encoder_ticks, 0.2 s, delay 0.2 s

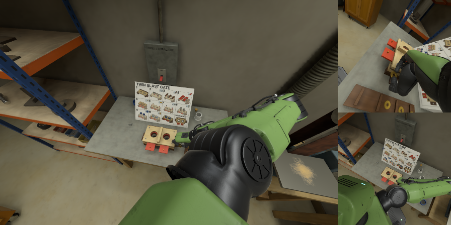R joints -61 69 122 -18 50, 234 -315 80, 0 0 -100, 92 39 0, 7, tips 18 31 106, 18 62 108, 7 44 64, -10 42 58. Torso joints 878. Base. Head -49 52. Camera 100 -57 767, 41 -47 -78, -75 -66 0
1359,2834,3438,1848,2618,7,18,31,106,18,62,108,7,44,64,-10,42,58,878,0,0,2048,1494,2635

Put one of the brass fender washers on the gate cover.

1384,2924,3495,1780,2716,0,18,36,105,19,58,105,7,44,64,-10,42,58,878,0,0,2048,1495,2635
